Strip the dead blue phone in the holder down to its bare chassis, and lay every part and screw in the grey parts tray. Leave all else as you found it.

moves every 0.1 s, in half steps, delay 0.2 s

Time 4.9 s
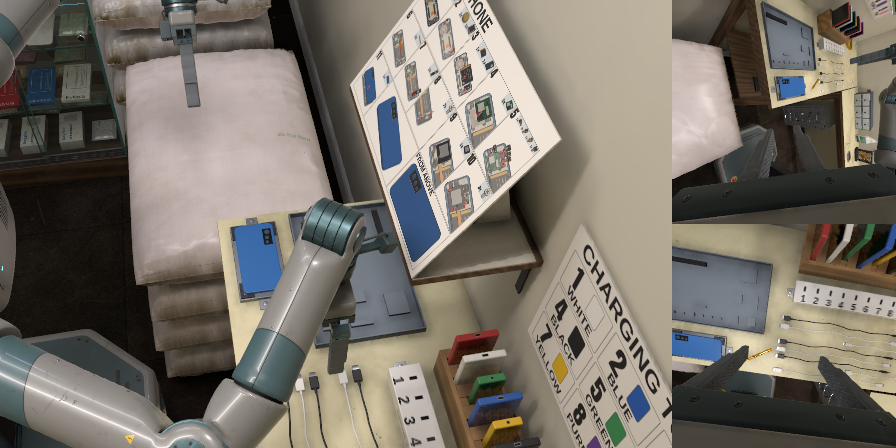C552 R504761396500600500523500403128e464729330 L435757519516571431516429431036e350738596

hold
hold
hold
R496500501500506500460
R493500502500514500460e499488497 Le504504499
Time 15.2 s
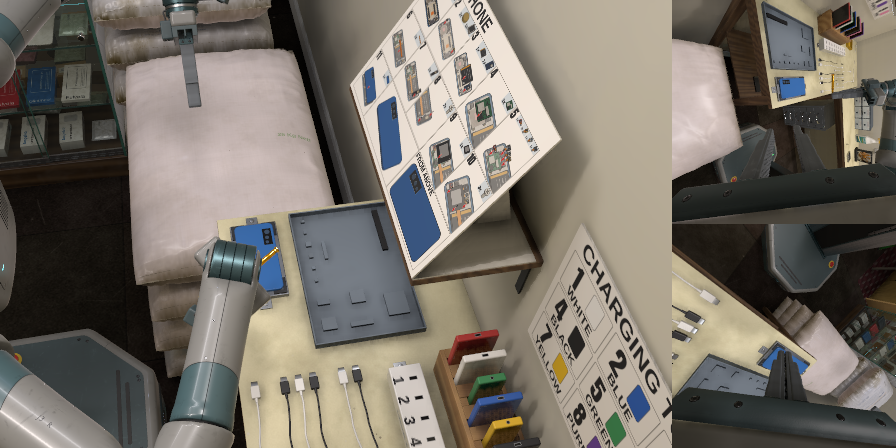C552 R462776426489588546427462556001e453728312 L436758519516571431516429431036e351738595

R494514570536432459500e511546525 L550488379
R494514572537436457500 L553488370
R494510572537440457500 L554488366
R494508565534446461500 L553488364499498497494
R493504553527460469500 L551494367e624508442
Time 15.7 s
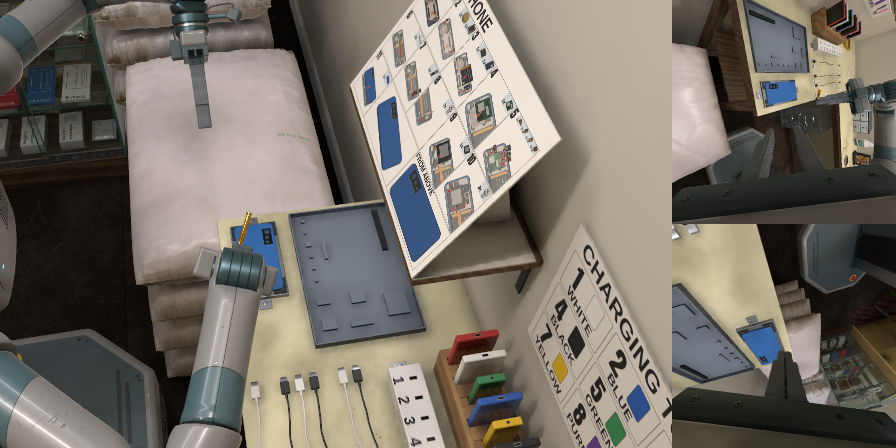C552 R461780439486579560403477507001e455737316 L444756501515571431516430431036e369742591

R496502537518472476500 L549504375e615506438
R498500520 L540520391
L530532409
R497498503503498497500 L519546422
L513554433
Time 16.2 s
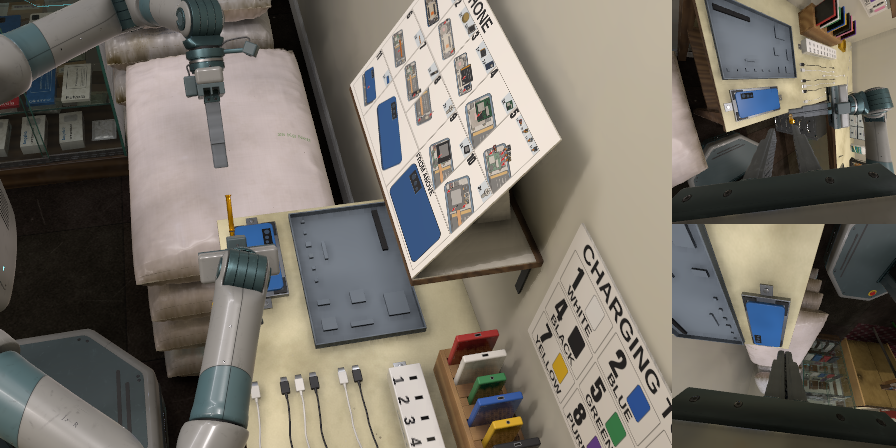C552 R460781449484571568402499478001e457744320 L454756476516571431516430431030e393744580

L511556440500500500500
L508548450
L505532466
hold
L498504493
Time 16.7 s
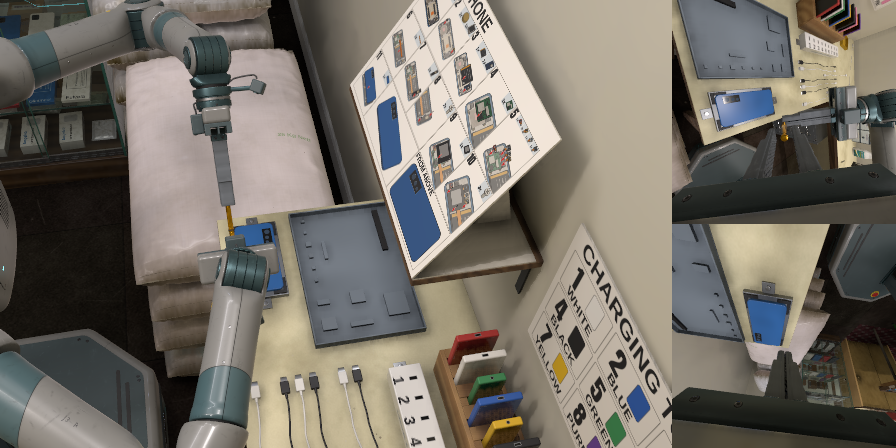C552 R460781449484571569403500477001e457744320 L457766462516571431516429431030e401750573

hold
hold
hold
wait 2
R497498503
hold
